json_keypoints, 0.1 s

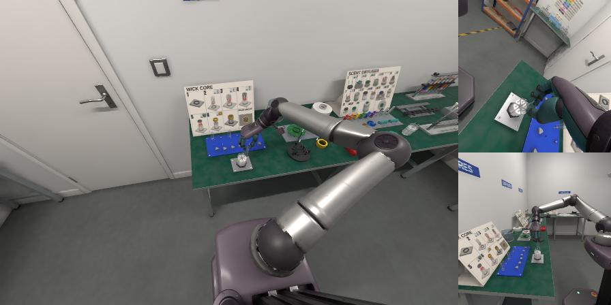R 494 -22 934, -1 4 -100, -5 100 4, 9, tips 16 34 125, 24 59 126, 7 58 126, -10 41 61, -22 40 55. Base. Head -9 52. Camera 17 141 1517, 61 -9 -78, -15 -99 0
{"arm": {"points": [495.3, -27.0, 1054.1, 494.7, -36.8, 933.6, 493.2, -7.5, 934.8], "thumb": [16.0, 34.1, 125.2], "index": [24.3, 58.8, 125.7], "middle": [6.6, 58.3, 125.6], "ring": [-9.6, 41.3, 60.7], "little": [-21.7, 40.1, 55.4]}, "base": [0.0, 0.0, 0.000], "head": [-0.150, 0.901]}

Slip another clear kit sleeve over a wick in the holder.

{"arm": {"points": [495.1, -27.2, 1047.9, 494.8, -31.4, 927.6, 493.4, -11.5, 928.5], "thumb": [16.1, 40.6, 123.0], "index": [23.5, 55.6, 124.8], "middle": [6.5, 55.0, 124.4], "ring": [-9.6, 41.3, 60.5], "little": [-21.5, 40.2, 55.5]}}
